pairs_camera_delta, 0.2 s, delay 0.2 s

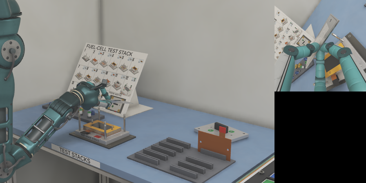R -113 35 1649, 56 18 81, -12 98 -13, 0, tips 0 -10 151, 5 3 152, -5 3 152. Base. Camera 641, 0 -96 -27

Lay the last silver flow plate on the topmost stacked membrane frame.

position x=-39 y=+31 z=+42 rotation rx=+12.4 ry=+3.3 rz=+0.2 grip=+37 thumb thumb_x=+0 thumb_y=+25 thumb_z=-17 index index_x=-35 index_y=-20 index_z=-33 middle middle_x=+33 middle_y=-19 middle_z=-31 | base forward=+0 left=+0 turn_left=+0.0
